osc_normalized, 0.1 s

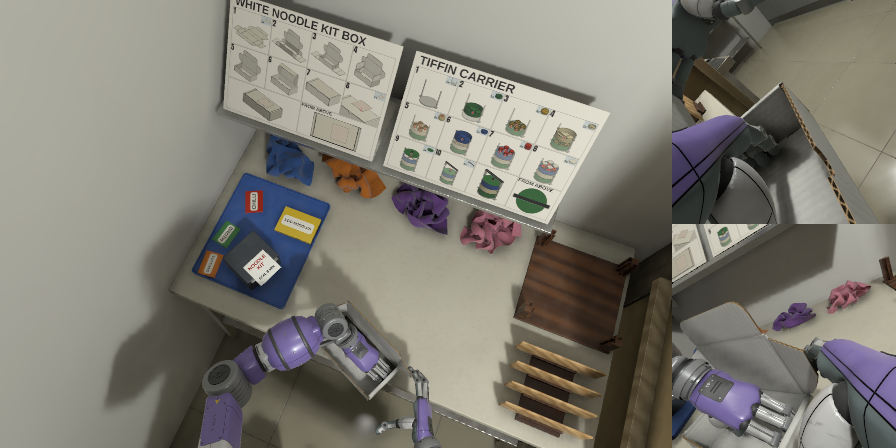R 451 0 919, 2 86 -50, 100 -2 0, 96, tips 15 -37 106, 21 131 106, 4 130 108, -12 131 105. L 510 108 810, 12 -4 -99, 23 97 -2, 96, tips 13 20 118, 21 -114 120, 3 -110 120, -12 -115 116. Base. Camera 276 47 2332, 33 20 -92, 50 -86 -1

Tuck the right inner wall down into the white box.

[-0.056, 0.052, -0.005, 0.000, 0.000, 0.000, -1.00, 0.000, 0.000, 0.000, 0.000, 0.000, 0.000, 0.000, 0.000, 0.000, 0.000, 0.000, 0.000, 0.000, 0.000, 0.000, 0.000, 0.000, 0.000, -1.00, 0.000, 0.000, 0.000, 0.000, 0.000, 0.000, 0.000, 0.000, 0.000, 0.000, 0.000, 0.000, 0.000, 0.000, 0.000]
